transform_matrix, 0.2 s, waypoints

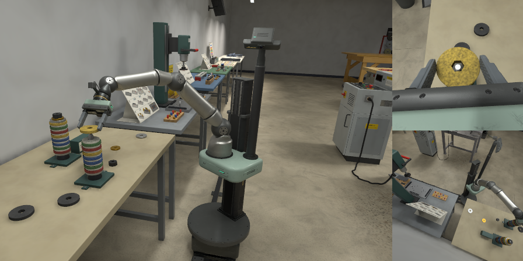R 777 -48 242, 62 47 -63, 61 -79 0, 75. Base. Camera 1170 996 601, -65 -69 -33, -74 67 3
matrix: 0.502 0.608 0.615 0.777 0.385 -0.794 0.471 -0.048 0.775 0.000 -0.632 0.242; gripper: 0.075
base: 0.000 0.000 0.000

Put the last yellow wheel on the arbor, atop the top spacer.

matrix: 0.501 0.608 0.616 0.777 0.384 -0.794 0.471 -0.048 0.775 0.000 -0.631 0.226; gripper: 0.065
